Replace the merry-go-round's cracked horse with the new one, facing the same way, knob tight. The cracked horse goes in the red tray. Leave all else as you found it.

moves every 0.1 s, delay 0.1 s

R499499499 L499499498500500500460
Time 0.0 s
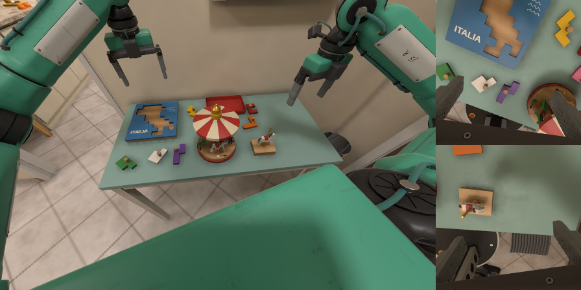C554 R570575348500600500593500537110e644560308 L442568364500600500593500537110e389552298

L501499498500500500460
L502500498500501500460e501496500
R500499498 L506500496500503500475e500493499
L509499494500504500500e501492500
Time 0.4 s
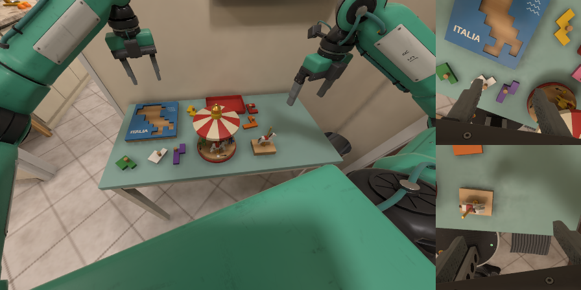C554 R570574348500600500593500537110e644560308 L444568364500600500594501535057e389550298

L514499493501506500500e503490501
L519500492500508500500e504489501
L522500491500509500500e506482501
L525498489500510499500e506477500
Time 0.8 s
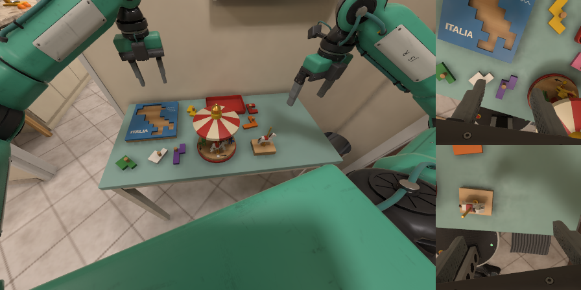C554 R570575348500600500593500537110e644560308 L451569361499600500597501524057e391544298

L527499487500511499500e507475499
L530498487500512500500e511473500
L532499487500513500500e514481503
L533499486500514499500e515493506
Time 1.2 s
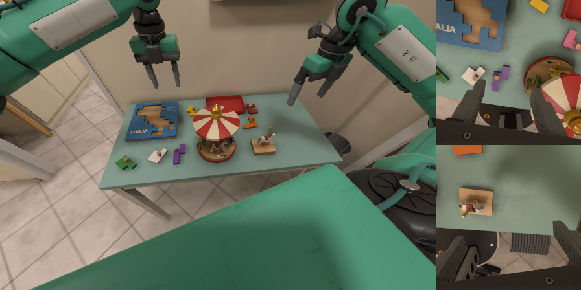C554 R570575348500600500593500537110e644560308 L464568356499600500600501507057e395534298

L533501486500514499500e517498508
L534501486500514500500e519501509
L534500486500513500500e520500509
L532500486500513500500e520501509
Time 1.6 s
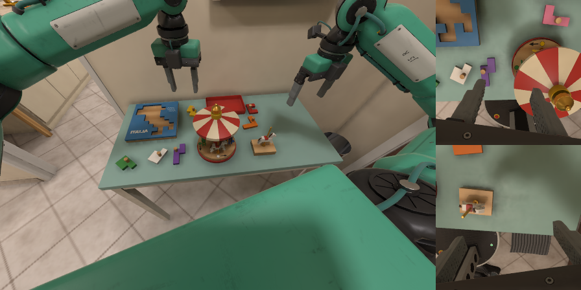C554 R570575348500600500593500537110e644560308 L479569350500600500599500486057e402533301

L530500487500512500500
L528500488500512499500
L525500489500511499500
L522499490500509500500
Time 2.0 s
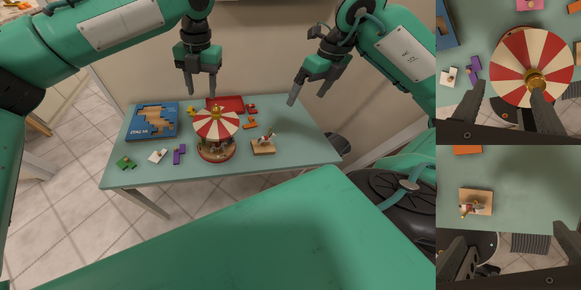C554 R570575348500600500593500537110e644560308 L491570346500600500595500469057e410534304

L519499491500507500500
L515499493501506500500
L511499494501505500500
L507499496500503500500
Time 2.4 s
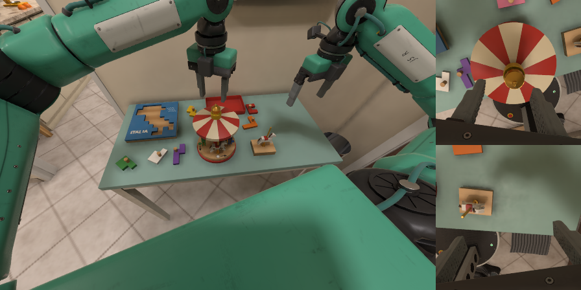C554 R570575348500600500593500537110e644560308 L498570343499600501592501460057e415533306

L504499497
hold
hold
hold
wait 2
